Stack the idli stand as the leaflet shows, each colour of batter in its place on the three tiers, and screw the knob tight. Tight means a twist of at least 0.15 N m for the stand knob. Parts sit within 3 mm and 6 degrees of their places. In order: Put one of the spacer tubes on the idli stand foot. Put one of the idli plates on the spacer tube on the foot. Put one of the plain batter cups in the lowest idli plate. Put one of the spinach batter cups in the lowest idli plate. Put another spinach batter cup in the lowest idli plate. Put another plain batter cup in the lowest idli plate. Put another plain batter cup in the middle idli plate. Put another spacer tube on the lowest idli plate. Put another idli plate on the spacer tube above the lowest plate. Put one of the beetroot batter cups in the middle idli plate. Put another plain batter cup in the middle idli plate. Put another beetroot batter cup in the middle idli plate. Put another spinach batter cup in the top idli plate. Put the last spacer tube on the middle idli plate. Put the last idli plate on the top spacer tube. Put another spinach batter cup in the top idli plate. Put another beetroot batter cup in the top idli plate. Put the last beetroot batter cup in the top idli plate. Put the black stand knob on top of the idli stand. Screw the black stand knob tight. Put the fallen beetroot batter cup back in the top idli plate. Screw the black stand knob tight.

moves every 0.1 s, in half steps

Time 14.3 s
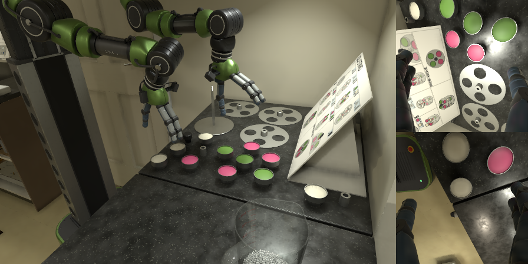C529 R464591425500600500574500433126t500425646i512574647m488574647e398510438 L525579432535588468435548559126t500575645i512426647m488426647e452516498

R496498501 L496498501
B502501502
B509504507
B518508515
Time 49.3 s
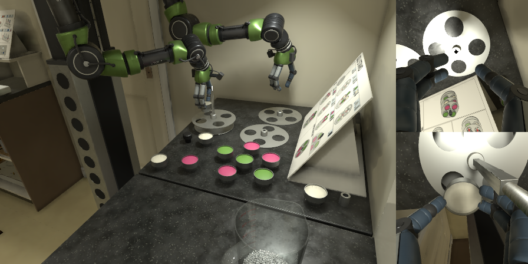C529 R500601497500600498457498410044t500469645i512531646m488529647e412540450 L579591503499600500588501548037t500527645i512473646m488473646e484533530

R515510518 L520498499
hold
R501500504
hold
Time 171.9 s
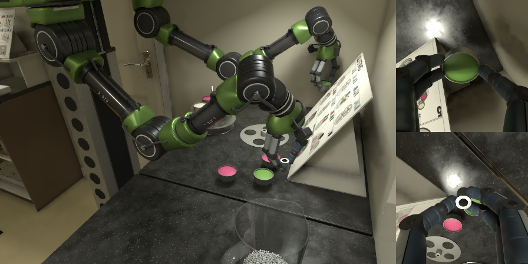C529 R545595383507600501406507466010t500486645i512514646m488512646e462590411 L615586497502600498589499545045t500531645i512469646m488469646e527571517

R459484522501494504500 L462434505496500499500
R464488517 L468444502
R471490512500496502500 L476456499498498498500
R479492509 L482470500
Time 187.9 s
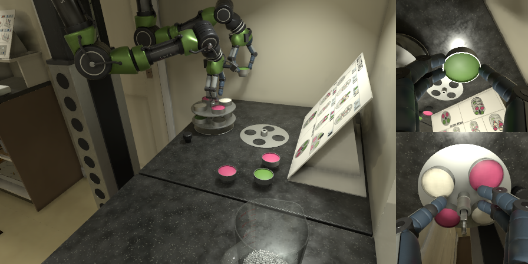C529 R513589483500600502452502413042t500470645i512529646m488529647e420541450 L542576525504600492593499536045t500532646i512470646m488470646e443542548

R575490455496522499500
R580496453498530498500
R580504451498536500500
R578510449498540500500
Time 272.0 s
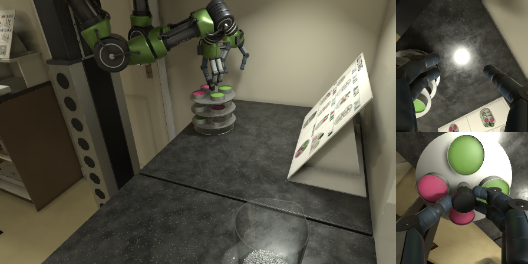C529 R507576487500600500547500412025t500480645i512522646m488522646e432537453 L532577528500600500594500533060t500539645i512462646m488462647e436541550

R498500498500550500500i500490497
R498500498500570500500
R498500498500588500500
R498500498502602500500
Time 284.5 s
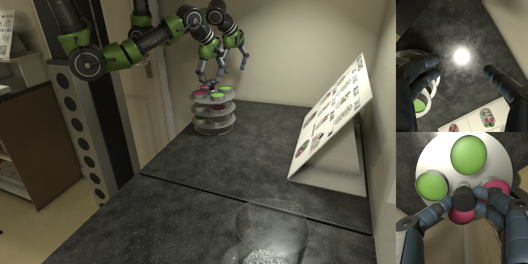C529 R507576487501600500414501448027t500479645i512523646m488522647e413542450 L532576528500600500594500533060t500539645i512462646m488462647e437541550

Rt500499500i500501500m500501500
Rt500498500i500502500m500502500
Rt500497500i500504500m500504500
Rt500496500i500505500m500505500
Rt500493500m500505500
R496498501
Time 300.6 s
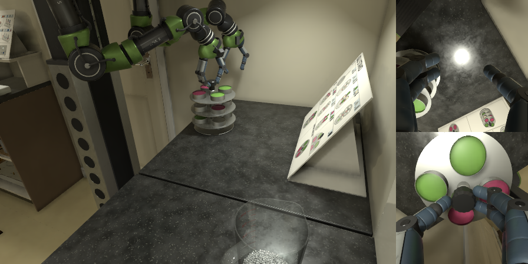C529 R507576487501600500414501448030t500477645i512524647m488524647e413542450 L532576528500600500594500533060t500539645i512462646m488462647e436541550

Rt500493500i500506500m500506500
Rm500504500
Ri500503500m500502500
hold
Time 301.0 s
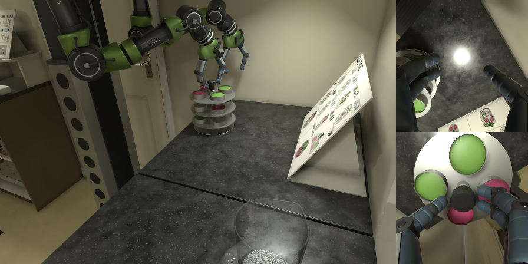C529 R507576487500600500414500448042t500470646i512529647m488529647e413542450 L532576528500600500594500533060t500539645i512462646m488462647e437541550

hold
R496498501500486500500
R496498503500464500500
R496498503500434500500
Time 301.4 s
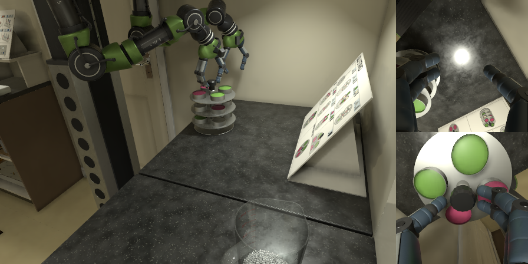C529 R507576487500600500421500439042t500470646i512529647m488529647e413542450 L532576528500600500594500533060t500539645i512462646m488462647e437541550

R496498501500408500500
R496498499500388500500
R498498500500374500500
R498498500502368500500
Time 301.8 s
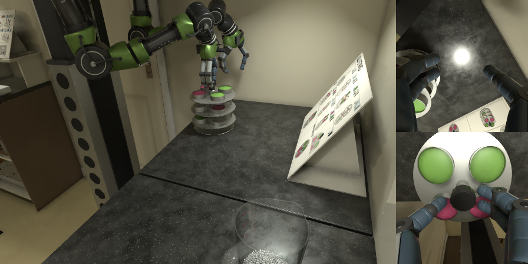C529 R506576487500600499472499404042t500470646i512529647m488529647e418541450 L532576528500600500594500533060t500539645i512462646m488462647e437541550

R500498500502370500500
R498496502502380502500
R498496502502398502500
R498498500500424502500
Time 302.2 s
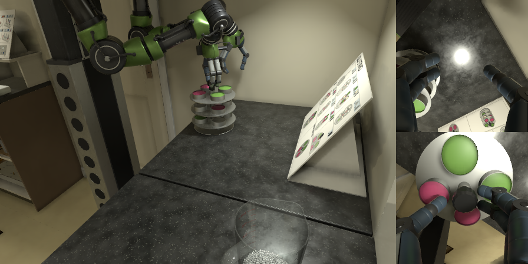C529 R506576487501600500537500407042t500470646i512529647m488529647e429538452 L532577528500600500594500533060t500539645i512462646m488462647e436541550

hold
hold
R496498499500494500500
Rt500505500i500494500m500495500
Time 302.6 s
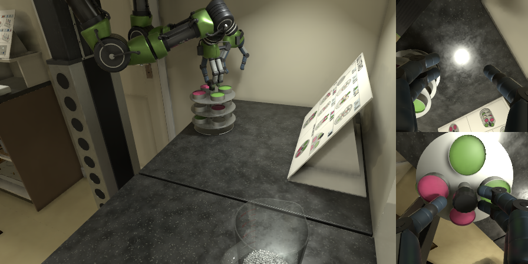C529 R506576487500600500549500413042t500470646i512529647m488529647e432537453 L532576528500600500594500533060t500539645i512462646m488462647e436541550

hold
Rt500505500i500494500m500495500
Rt500505500i500498500m500495500
Rt500505500i500499500m500499500
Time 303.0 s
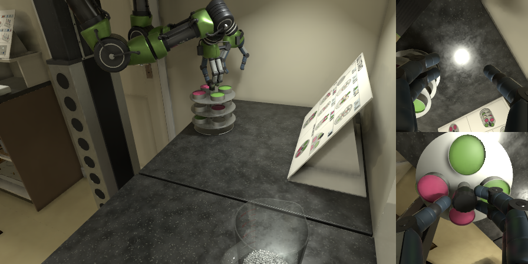C529 R506576487500600500549500413031t500476645i512525647m488524647e432537453 L532577528500600500594500533060t500539645i512462646m488462647e436541550

Rt500505500m500501500
Rt500505500m500501500
Rt500502499i500497499m500497499
Rt500506498i500492498m500492498
Rt500510496i500488497m500488497
R498498500500510500500t500512496i500488497m500488497
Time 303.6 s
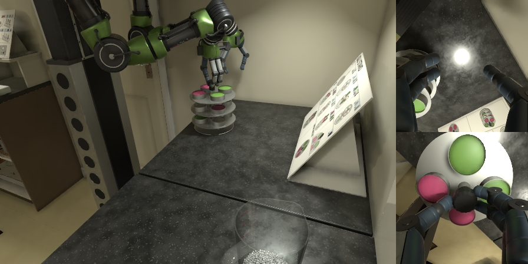C529 R506576487500600500549500413026t500480645i512523647m488523647e432537453 L532577528500600500594500533060t500539645i512462646m488462647e436541550

R498498500500528500500i500488497
R498500500500550500500t500508497i500492498m500492498
R498500498500570500500
R498500498500588500500
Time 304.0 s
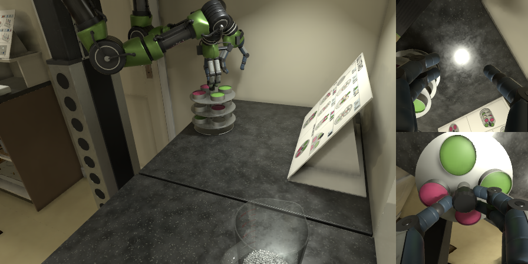C529 R507576487500600499522500402026t500480645i512523647m488523647e429538452 L532576528500600500594500533060t500539645i512462646m488462647e436541550

R498500498500602500500t500509497
R498500498502610500500t500511496i500491497m500491497
R496502499502614498500t500512496i500490497m500490497
R496500499502612498500i500489497
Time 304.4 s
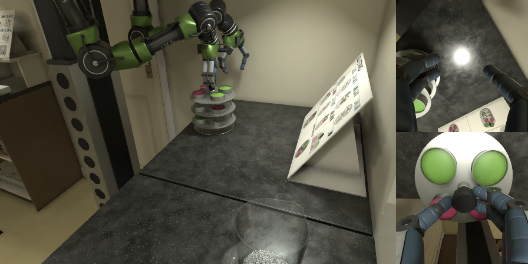C529 R507576487499600500461500408025t500480645i512522647m488522646e420541450 L532577528500600500594500533060t500539645i512462646m488462647e436541550

R496500501500606498500i500490497
R494500501500594498500
R494500501500580498500
R494500501502558498500
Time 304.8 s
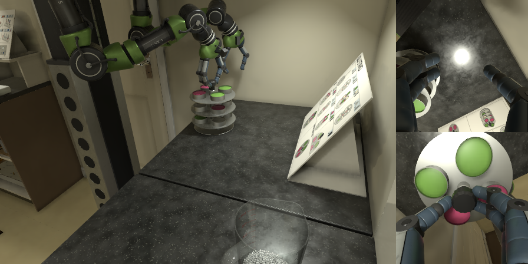C529 R507576487500600500420500440025t500480645i512522647m488522646e414542450 L532577528500600500594500533060t500539645i512462646m488462647e436541550

R494500501500534500500
R494500501500516500500
hold
hold
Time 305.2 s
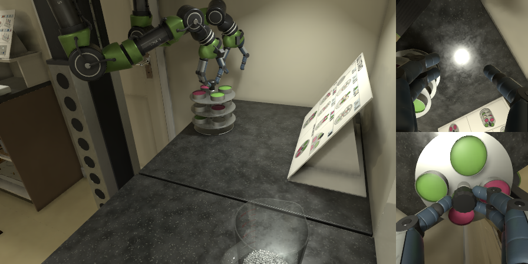C529 R507576487500600500414500449025t500480645i512522647m488522646e413542450 L532576528500600500594500533060t500539645i512462646m488462647e436541550

hold
Rt500510497i500493498m500493498
Rt500503499i500497499m500498499
Rt500499500i500501500m500501500
Rt500498500i500502500m500502500
Rt500497500i500503500m500503500
Rt500496500i500504500m500505500
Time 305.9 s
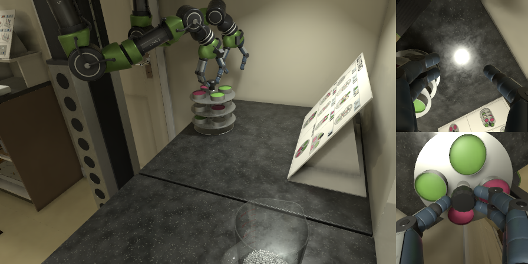C529 R507576487500600500414500448032t500476645i512525647m488525646e413542450 L532576528500600500594500533060t500539645i512462646m488462647e436541550

Rt500493500i500506500
Ri500504500
Ri500502500m500502500
hold
R496498501500496500500
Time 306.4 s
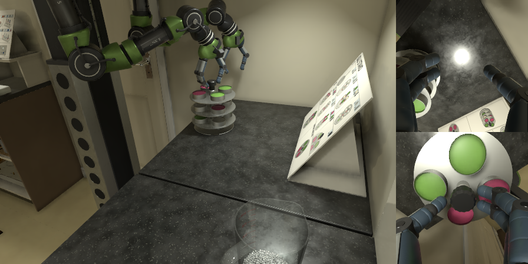C529 R507576487500600500414500448042t500470645i512529647m488529646e413542450 L532576528500600500594500533060t500539645i512462646m488462647e437541550

R496498501500476500500
R496496501500450500500
R496496501500420500500
R498498498500396500500
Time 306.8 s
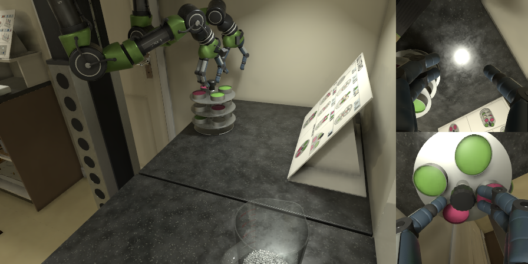C529 R506576487500600500428499430042t500470645i512529647m488529646e414542450 L532576528500600500594500533060t500539645i512462646m488462647e437541550

R498498498500380500500
R498498498502370500500
R498498500502368500500
R498498502502374500500
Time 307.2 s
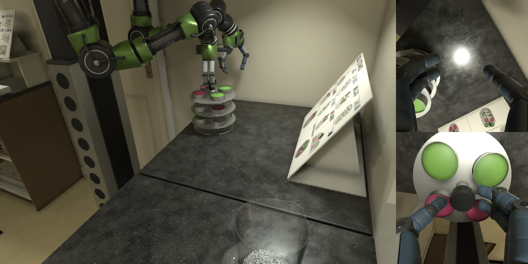C529 R506576487500600499491499400042t500470645i512529647m488529646e423540451 L532576528500600500594500533060t500539645i512462646m488462647e437541550

R498496500502390500500
R496496501502408502500
R496496501500440502500
hold
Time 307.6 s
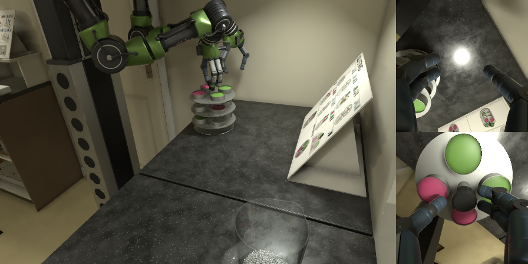C529 R506576487500600500545500411042t500470645i512529647m488529646e431538452 L532577528500600500594500533060t500539645i512462646m488462647e436541550

hold
R498500498500498500500t500504500i500495500m500496500
Rt500505500
Ri500495500m500496500
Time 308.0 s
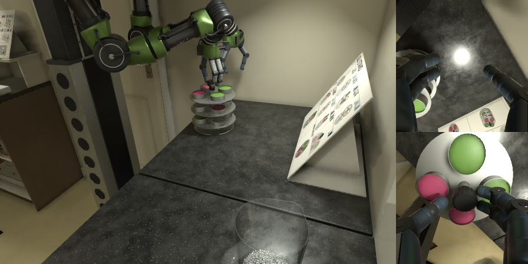C529 R506576487500600500549500413037t500473645i512526647m488526646e432537453 L532576528500600500594500533060t500539645i512462646m488462647e436541550

Rt500505500i500495500m500496500
Rt500505500i500499500m500496500
Rt500505500m500496500
Rt500505500m500501500
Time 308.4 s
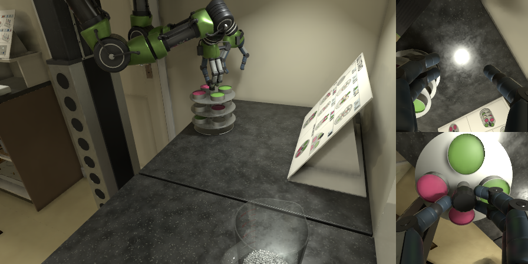C529 R506576487500600500549500413029t500479646i512525647m488524647e432537453 L532576528500600500594500533060t500539645i512462646m488462647e436541550

Rt500501500i500497499m500499500
Rt500506498i500493498m500495499
Rt500510496i500489497m500490497
R498498500500502500500t500508497i500491498m500492498
R496500501500512500500i500491498m500492498
R496500501500526500500
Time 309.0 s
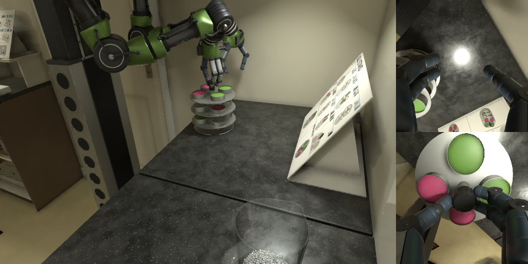C529 R506576487500600500546500411026t500480645i512524647m488522646e432537453 L532577528500600500594500533060t500539645i512462646m488462647e436541550

R496502501500538500500
R496502501500546500500t500508497
R496502501502548500500t500510497i500490498m500491498
R496502501502550500500t500511496i500489497m500490497
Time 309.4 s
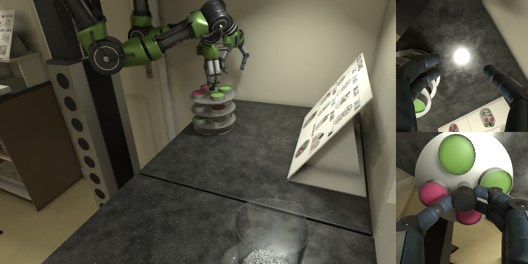C529 R506576487500600500522500402026t500480645i512524647m488522646e428538452 L532576528500600500594500533060t500539645i512462646m488462647e436541550

R496500499502548500500i500488497
R496500499500542500500
R496500499500530500500
hold
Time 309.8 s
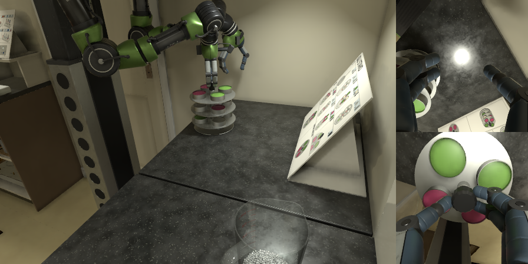C529 R506576487500600500500500400026t500480645i512523647m488522646e424540451 L532577528500600500594500533060t500539645i512462646m488462647e436541550

hold
hold
hold
R496500499500512500500
R496502499500526500500
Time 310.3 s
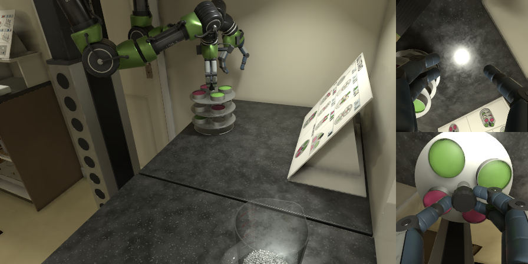C529 R506576487500600500497500400026t500480645i512523646m488522646e424540451 L532577528500600500594500533060t500539645i512462646m488462647e436541550

R496502499500538500500
R496500499500544500500
R496500499500546500500
R496502501500548500500
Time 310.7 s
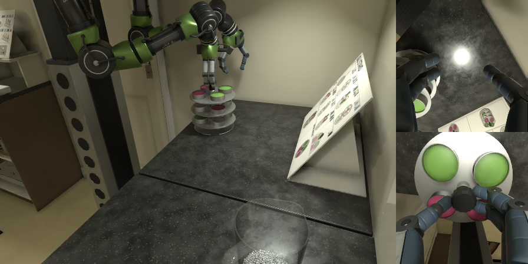C529 R507576487500600500474500403026t500479645i512523646m488521646e420541450 L532577528500600500594500533060t500539645i512462646m488462647e436541550

R496502501500546500500
R496502501500542498500
R496502501500528498500
hold
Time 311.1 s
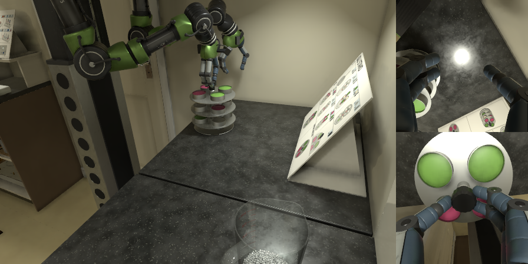C529 R507576487500600500452500412025t500479645i512523646m488521646e417541450 L532576528500600500594500533060t500539645i512462646m488462647e436541550

R496502501500506500500
hold
hold
hold
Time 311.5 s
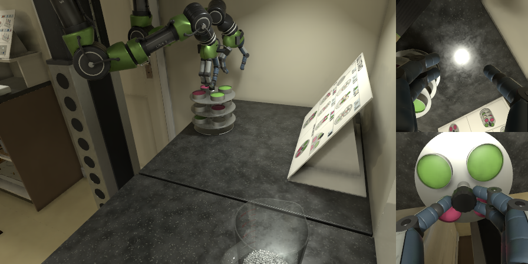C529 R507576487500600500450500413025t500479645i512523646m488521646e417541450 L532576528500600500594500533060t500539645i512462646m488462647e437541550

R494500501500512500500
R496500499500524500500
R496502499500538500500
R496502499500544500500
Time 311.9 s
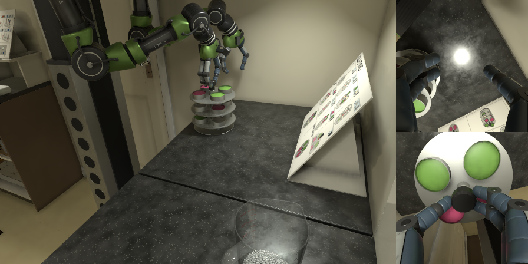C529 R507576487500600500438500421025t500479645i512522646m488521646e416541450 L532577528500600500594500533060t500539645i512462646m488462647e437541550

R496500501500548500500
R494500501502548500500
R494500499502546500500
R494502499500540500500
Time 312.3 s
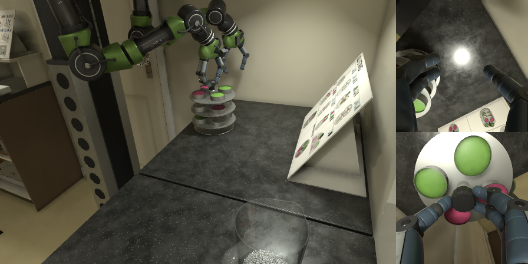C529 R507576487500600500420500440025t500479645i512522646m488521646e413542450 L532577528500600500594500533060t500539645i512462646m488462647e436541550

R494502499500528500500
Rt500513496i500491497m500492498
hold
hold
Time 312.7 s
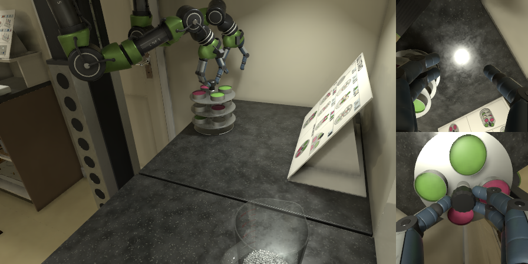C529 R507576487501600501415501448025t500479645i512522646m488520646e412542450 L532577528500600500594500533060t500539645i512462646m488462647e436541550

hold
Rt500510497i500493498m500494498
Rt500503499i500498499m500498499
Rt500499500i500501500m500501500
Rt500498500i500502500m500502500
R496500501t500497500i500503500m500504500
Rt500497500i500505500m500505500
Rt500494500m500506500
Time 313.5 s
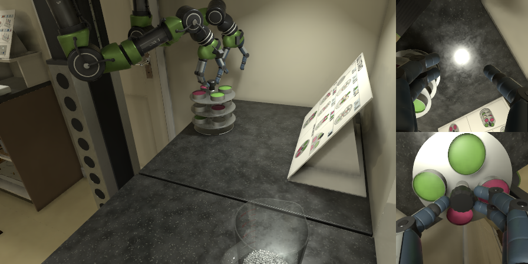C529 R507576487500600500415500448033t500475645i512525646m488524646e412542450 L532576528500600500594500533060t500539645i512462646m488462647e437541550

hold
Rt500497500i500502500
Rm500502500
R498500500500496500500
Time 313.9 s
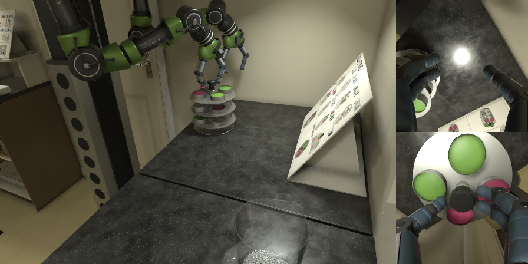C529 R507576487500600500415500448041t500470645i512529646m488528646e412542450 L532576528500600500594500533060t500539645i512462646m488462647e437541550

R498500500500476500500m500501500
R498498500500450500500
R496498501500420500500m500500501
R498496498500398500500
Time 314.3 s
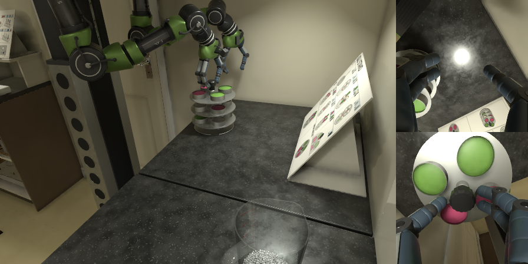C529 R506576487500600500434500425042t500470645i512529646m488529646e414542450 L532576528500600500594500533060t500539645i512462646m488462647e437541550

R496496499500380500500
R498496500502370500500
R498498500502368500500
R500498502502374500500
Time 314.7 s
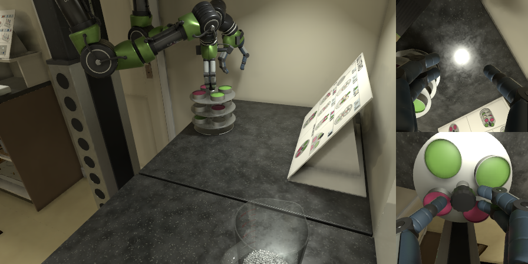C529 R506576487500600499500499400042t500470645i512529646m488529647e422540451 L532576528500600500594500533060t500539645i512462646m488462647e437541550

R498496502502390500500
R498496502502410500500
R498496500500440502500
hold
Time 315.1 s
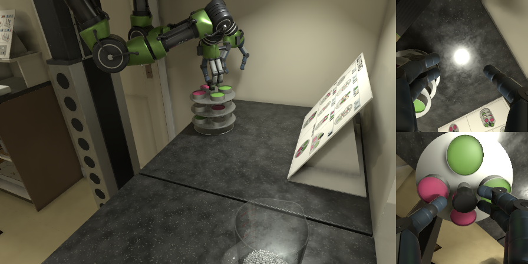C529 R506576487500600500547500411042t500470645i512529646m488529647e431538452 L532577528500600500594500533060t500539645i512462646m488462647e436541550

hold
R496498499500498500500t500504500i500496500m500495500
hold
Rt500504500i500496500m500495500
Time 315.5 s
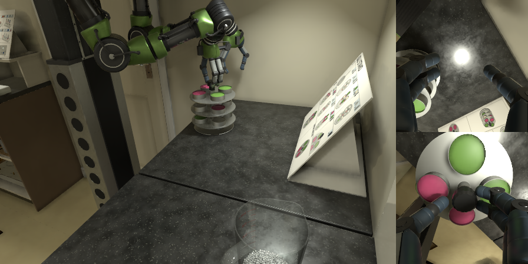C529 R506576487500600500549500413035t500473645i512526646m488525647e432537453 L532576528500600500594500533060t500539645i512462646m488462647e436541550

R498500500t500504500i500496500m500495499
Rt500504500i500496500m500495500
Rt500504500i500501500m500499500
Rt500504500i500501500
Rt500504500
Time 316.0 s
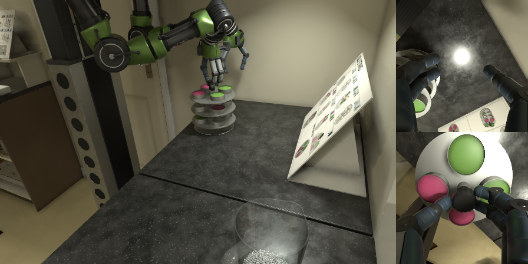C529 R506576487500600500549500413029t500478645i512525646m488524647e432537453 L532576528500600500594500533060t500539645i512462646m488462647e436541550

R498498500500502500500t500499500m500499499
R498500500500512500500t500503499i500496499m500495498
R498502500500526500500t500507498i500493499m500491498
R498504500500538500500t500511496i500491498m500489497
